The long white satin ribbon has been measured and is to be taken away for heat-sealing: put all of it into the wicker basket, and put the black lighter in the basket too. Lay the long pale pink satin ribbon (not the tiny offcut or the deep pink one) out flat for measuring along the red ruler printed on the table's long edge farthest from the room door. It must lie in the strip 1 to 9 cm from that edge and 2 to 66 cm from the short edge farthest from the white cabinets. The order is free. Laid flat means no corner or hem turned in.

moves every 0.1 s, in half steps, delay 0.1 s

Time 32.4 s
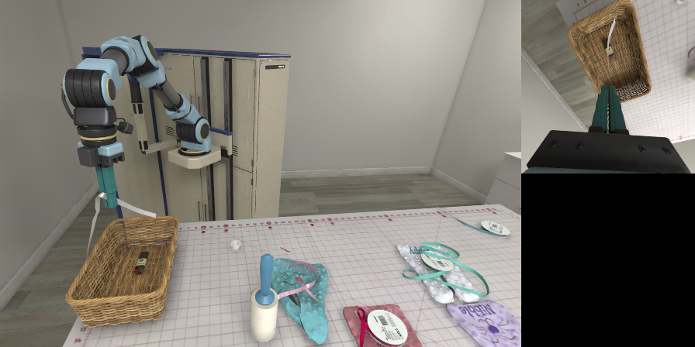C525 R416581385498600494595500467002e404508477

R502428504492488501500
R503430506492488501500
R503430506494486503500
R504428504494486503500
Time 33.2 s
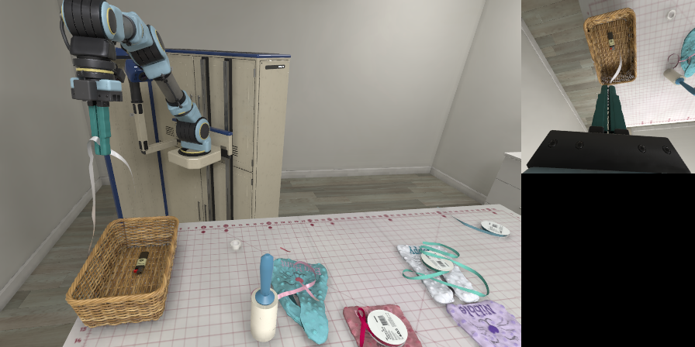C525 R417550386497598483599500487002e408500486

R502430504492486503500e501496506
R502430504492486501500
R500430504494488501500
R504434504494488503500
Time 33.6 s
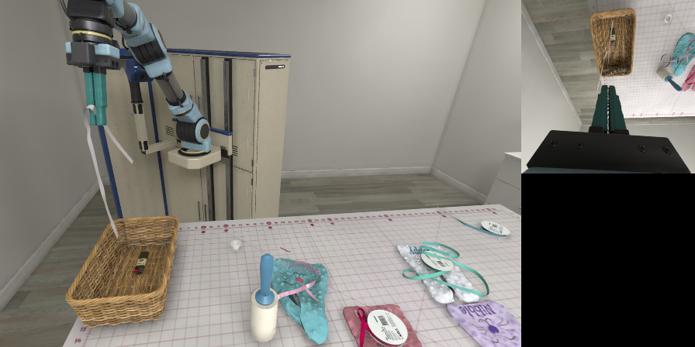C525 R418536387498597478600501496002e409499487

R502444504494490503500
R502454504494490503500
R502466502
R502476502498496500500
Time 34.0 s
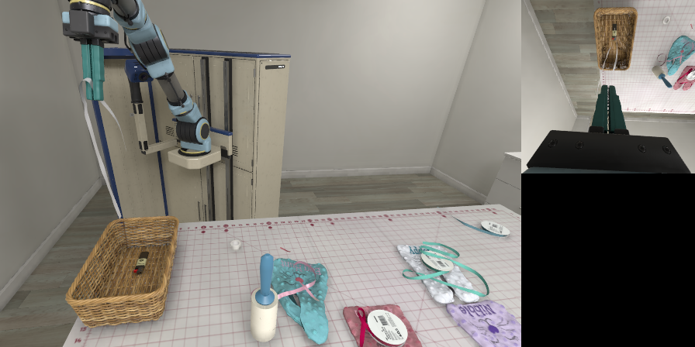C525 R419523388498596473600503505002e411499486

R500488502
hold
hold
hold
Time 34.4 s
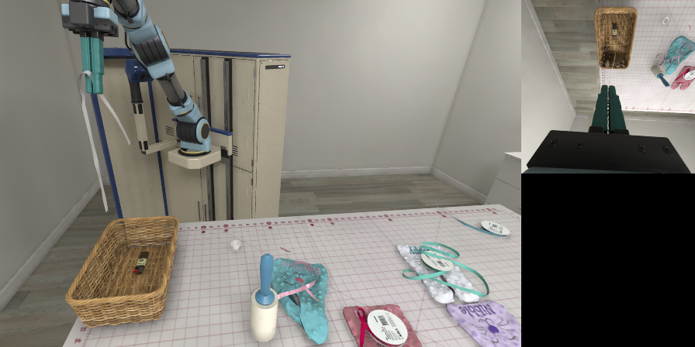C525 R419521388499596473600503506002e411500485

hold
hold
hold
hold
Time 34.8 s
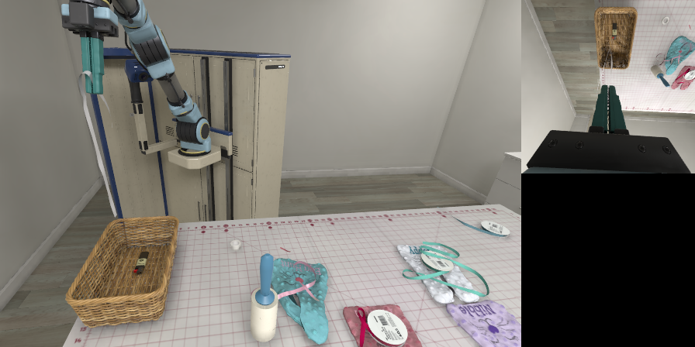C525 R419521388499596473600503506002e411500485

hold
hold
hold
hold
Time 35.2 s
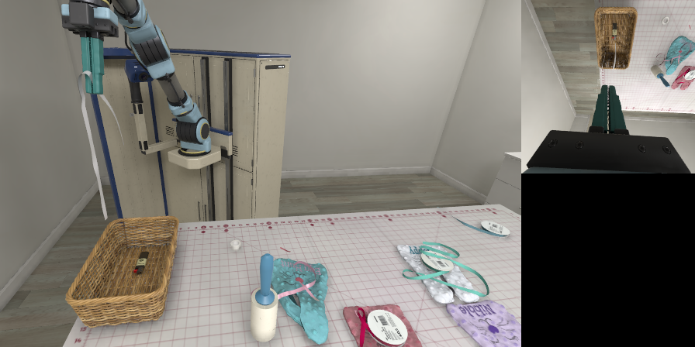C525 R419521388499596473600503506002e411500485

hold
hold
hold
hold
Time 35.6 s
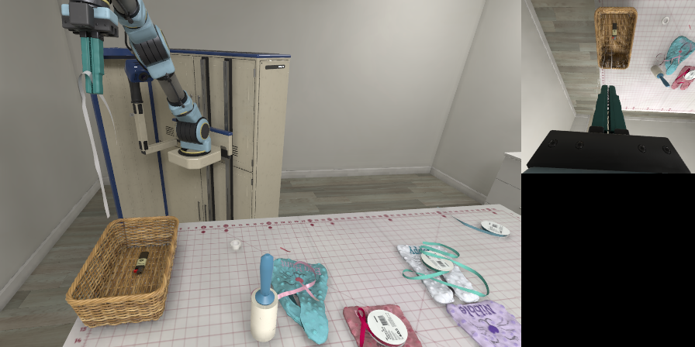C525 R419521388499596473600503506002e411500485

hold
hold
hold
hold
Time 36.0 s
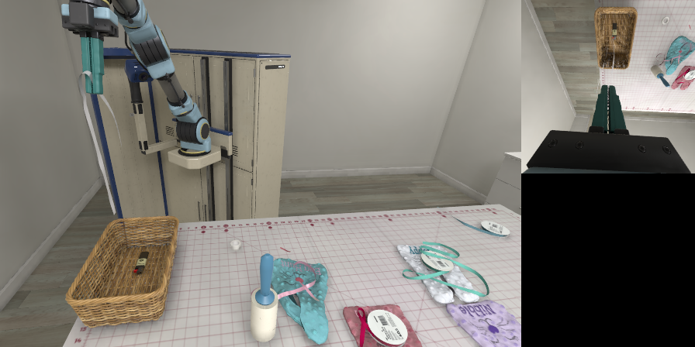C525 R419521388499596473600503506002e411500485

hold
hold
hold
hold
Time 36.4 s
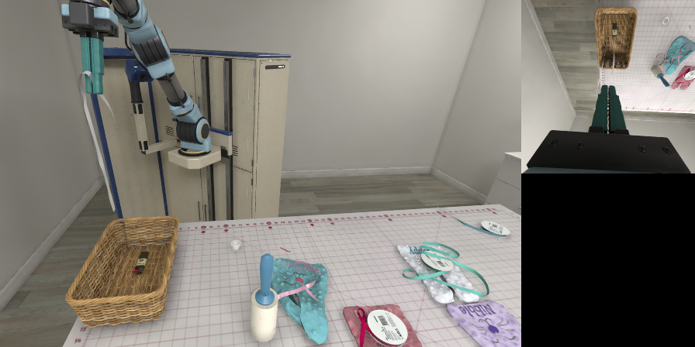C525 R419521388499596473600503506002e411500485

hold
hold
hold
hold
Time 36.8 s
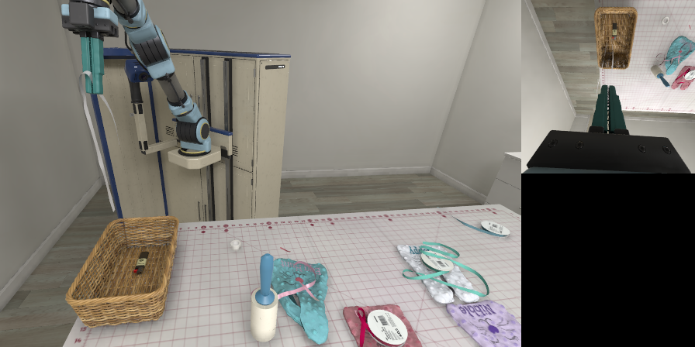C525 R419521388499596473600503506002e411500485

hold
hold
hold
hold
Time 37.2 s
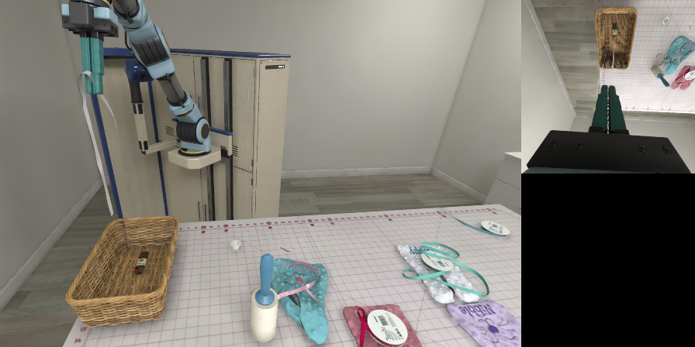C525 R419521388499596473600503506002e411500485

hold
hold
hold
hold
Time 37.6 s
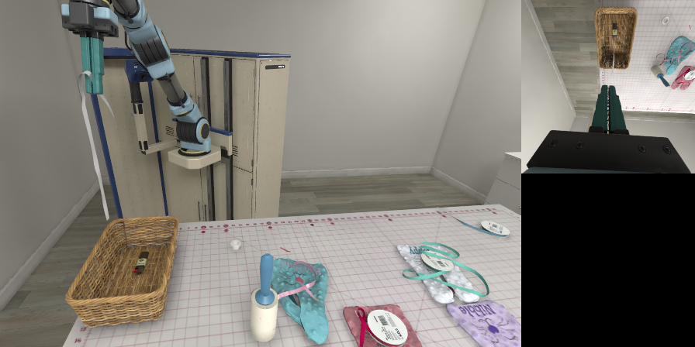C525 R419521388499596473600503506002e411500485

hold
hold
hold
hold
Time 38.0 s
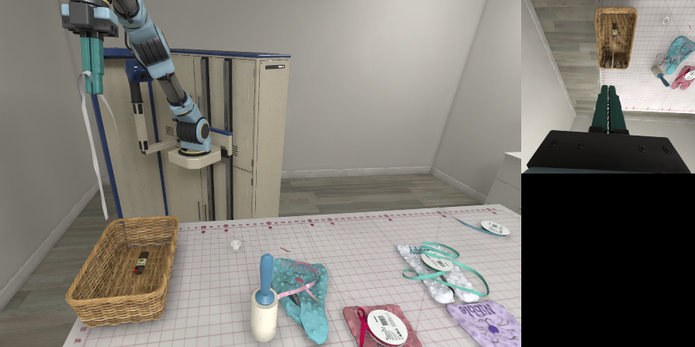C525 R419521388499596473600503506002e411500485

hold
hold
hold
hold
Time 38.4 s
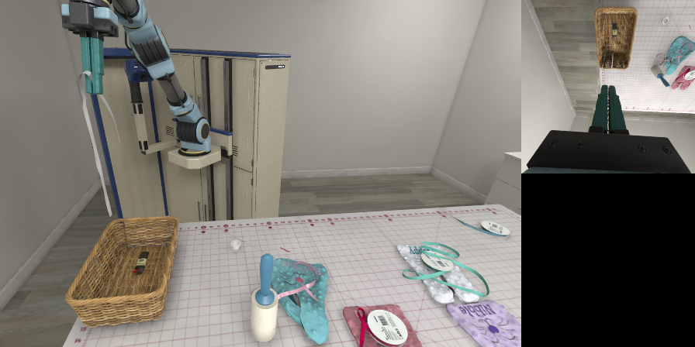C525 R419521388499596473600503506002e411500485

hold
hold
hold
hold
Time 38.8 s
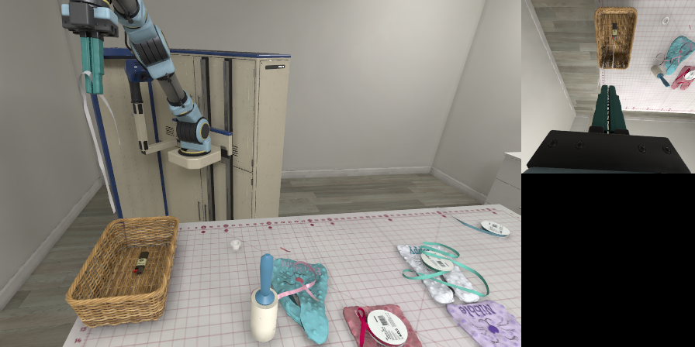C525 R419521388499596473600503506002e411500485

hold
hold
hold
R502504498
R506512495502500500500
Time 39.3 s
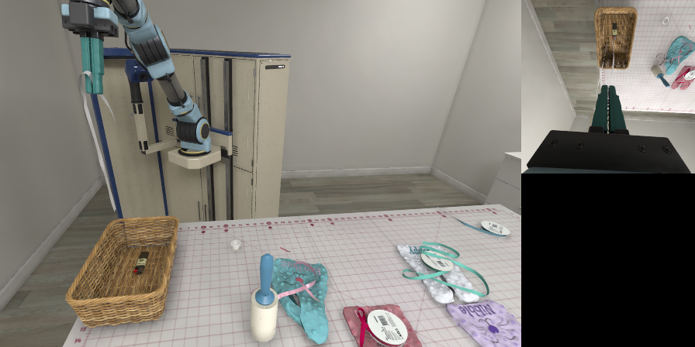C525 R419521388499596473600503506002e411500485

R511522493504500500500
R515530491506500499500
R517540488506500499500
R517550486508500499500
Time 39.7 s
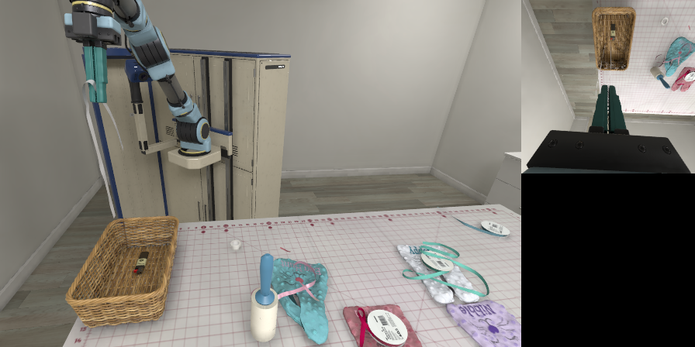C525 R421526386499597475600503506002e412501483

R515562487508500499500
R513570487508500499500
R509574491508500499500
R507582491508500499500e485514485
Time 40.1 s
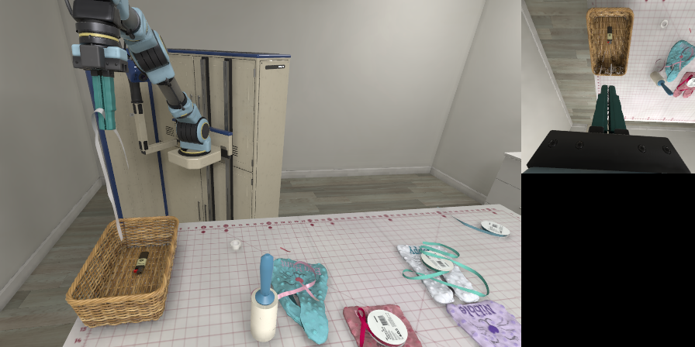C525 R424539383499598481600502506002e412504479

R503586494508500499500
R502588496508500499500
R502590496508500499500
R500590496508500499500
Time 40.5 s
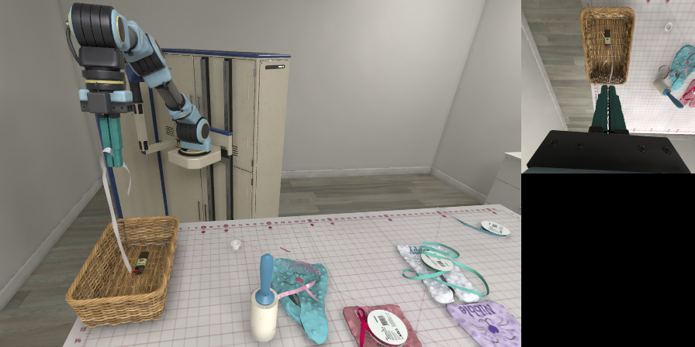C525 R425559381500599488600501506002e409507476

R500590496508500499500
R502588496508500499500
R500590496506500499500e486528475
R498588496506500499500e486530475
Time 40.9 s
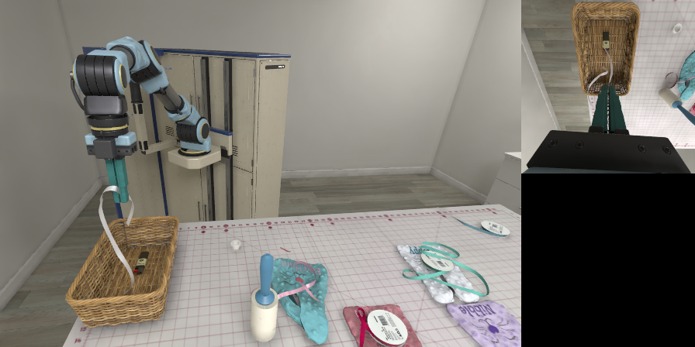C525 R425576380500600494600500506002e408512471

R498584498506500499500e490530477
R500582500e492526479
R496580500502500500500e492526481
R496576500502500500500e492528481
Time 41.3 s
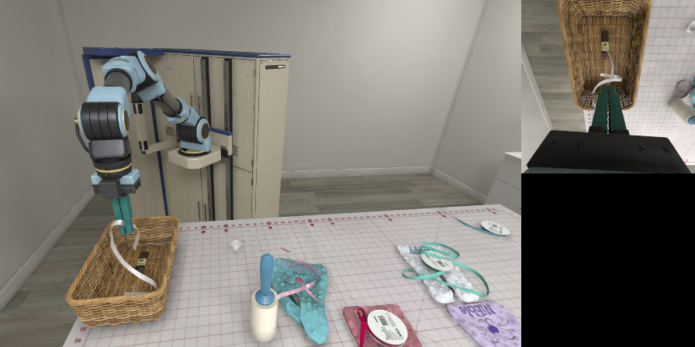C525 R425598379500600499600500506002e405519466

R496576500e492528481
R494572503e490524483
R494570503
R494566503
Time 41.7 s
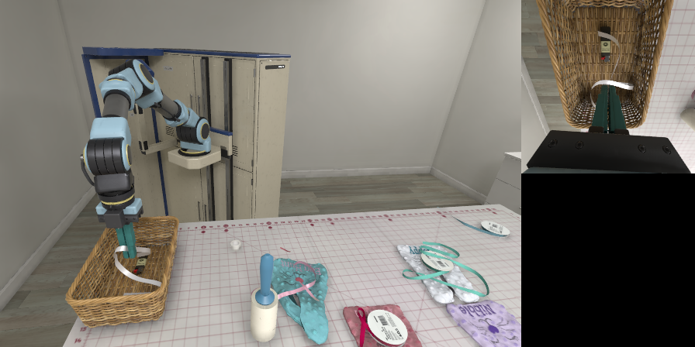C525 R424615379500600500600500506002e403525462

R496558500
R498544502
R498532502
R498518500500500500500
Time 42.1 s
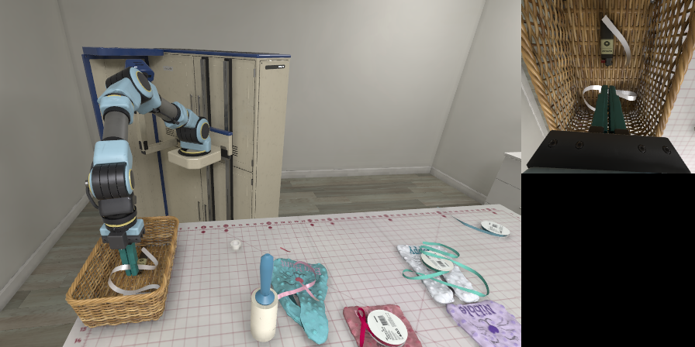C525 R423629379500600500600500506002e402529459

R500508502
hold
hold
hold
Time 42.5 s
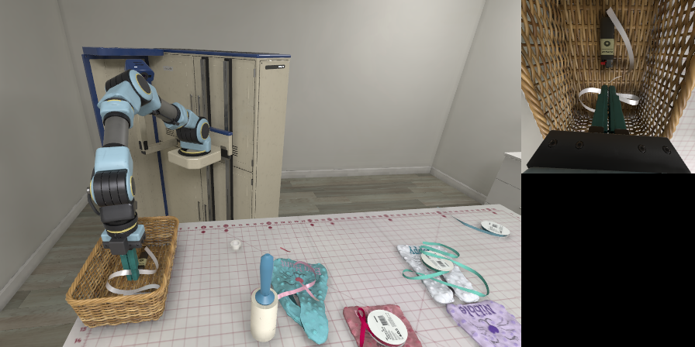C525 R423631379500600500600500506002e402531459

R500498500500500500538
hold
hold
R498498502
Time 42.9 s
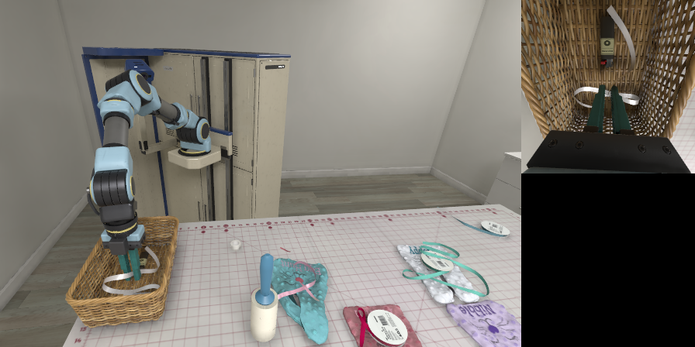C525 R423631379500600500600500506010e402531458

hold
hold
hold
hold
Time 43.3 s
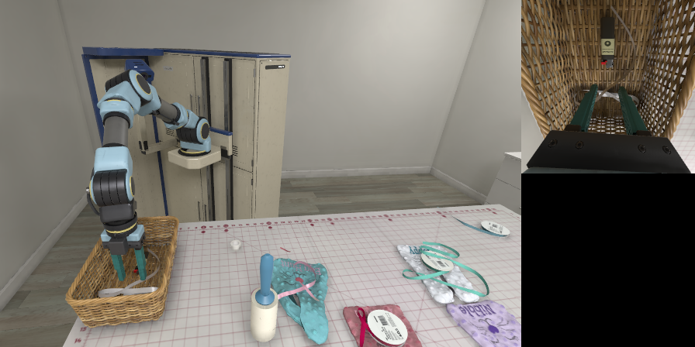C525 R423631379500600500600500506040e402531459

R500488502
R500470502500498500500
R500446500
R500420500500496500500
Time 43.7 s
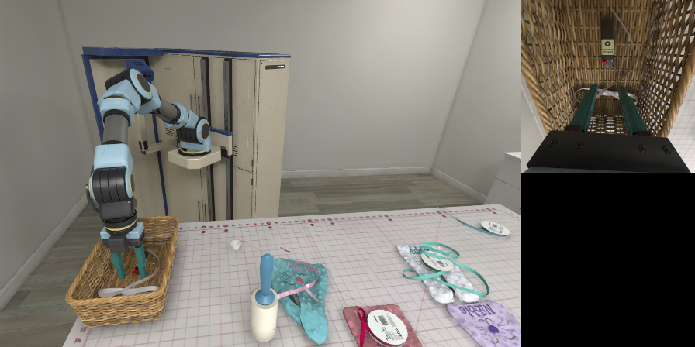C525 R423629379500600500600500507040e402529459

R506402501500494500500e504466522
R516400502500494500500e508470519
R538412498500492500500e523478510
R570434497500490500500e540488498
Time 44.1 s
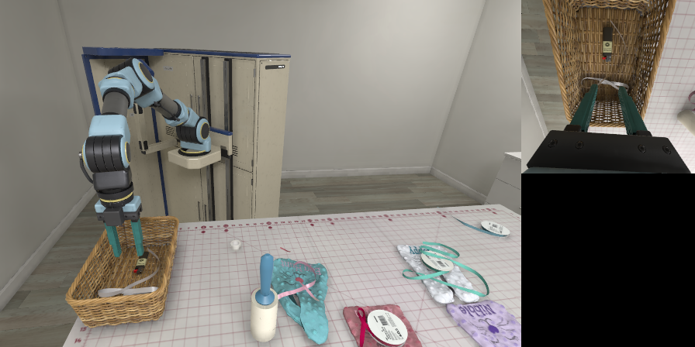C525 R424612379500600500600500510040e403523464

R592462495500488500500e549500487
R602482494500488500500e552510481
R604496494500490500500e554516479
R608500496500488500500e560520478
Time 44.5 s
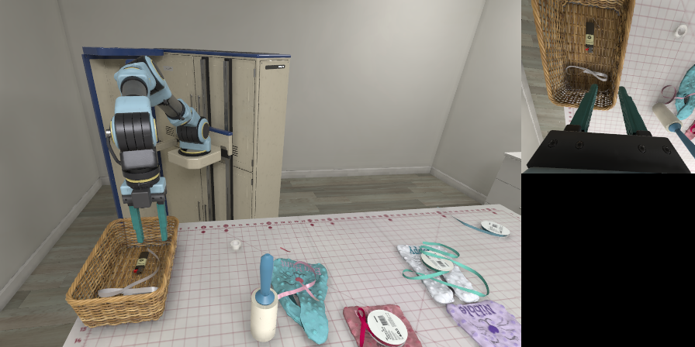C525 R442600378500600500598500518040e413522462

R606500496500488500500e560522480
R606500496498488500500e561524482
R606502494496488498500
R606502494494488497500
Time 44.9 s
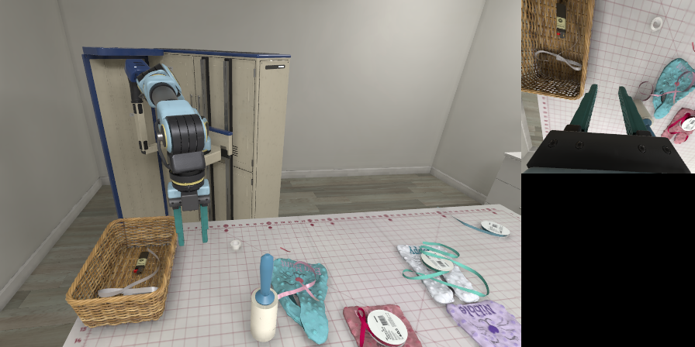C525 R466600377500600500596500527040e427527457

R606504496492488497496
R606504496492488497500
R606506494489486495496
R606508494487486493500
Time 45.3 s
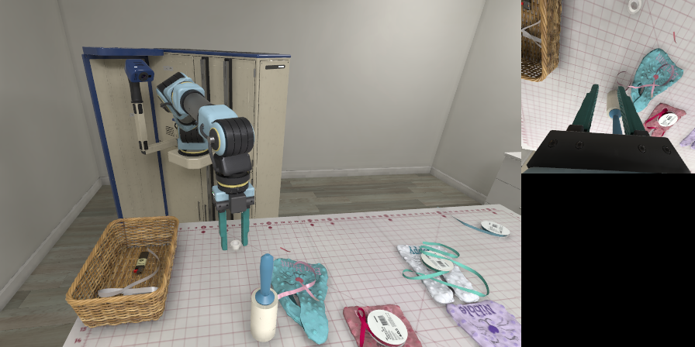C525 R489601376502600495593500536036e441532455

R608508496487486493497
R608508496487486493500
R606510496485486493496
R604514494485486493500
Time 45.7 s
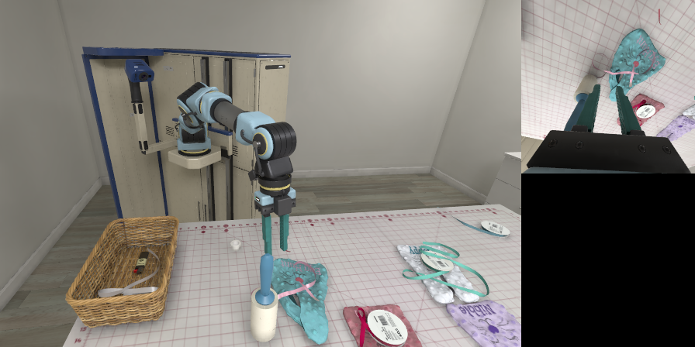C525 R513604375508599487589499546029e454539455

R594532493487488495500
R570562491491492495500
R543582492494496497500
R519588492e507548485
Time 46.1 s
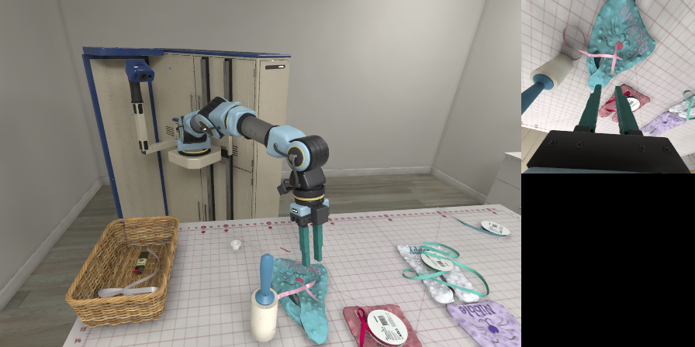C525 R533612373513597479585500553025e467549456

R507578493
R501556494
R500530498
R498510500
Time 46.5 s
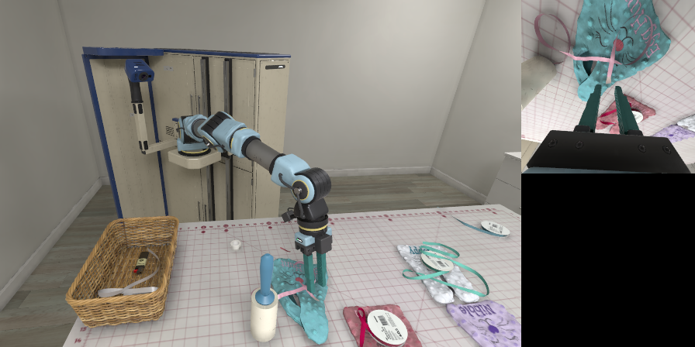C525 R536629372514597478584500554025e469558454

hold
hold
R502510500
R504522500498500498500
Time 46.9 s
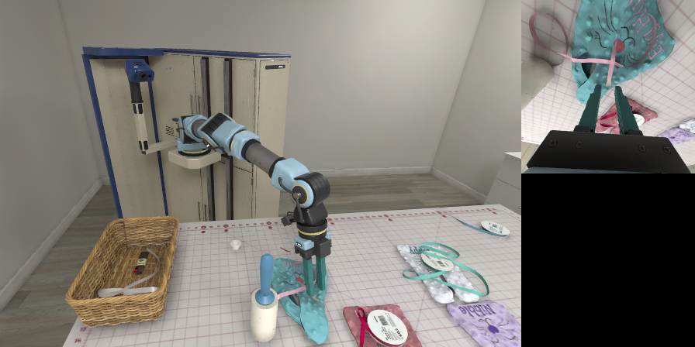C525 R536630371514597478584500554025e469559454

R504524500
R500518498498500498500
R502518498
R500514498
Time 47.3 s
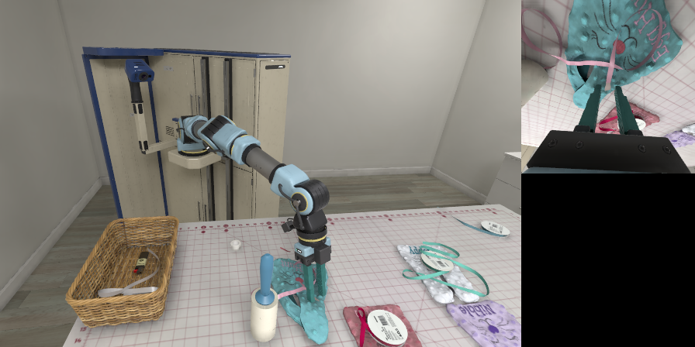C525 R537635371515596477584500554025e469561453

R500508500500500500497
R500500502500500500508
hold
R500500502500500500496
